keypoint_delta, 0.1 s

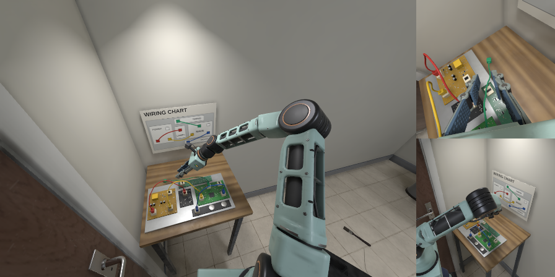R -153 605 497, -67 74 3, 8 3 100, 30. Base. Camera 718, 0 60 80, 100 0 0

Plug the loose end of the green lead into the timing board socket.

R460530500487491519495489518 B500500500
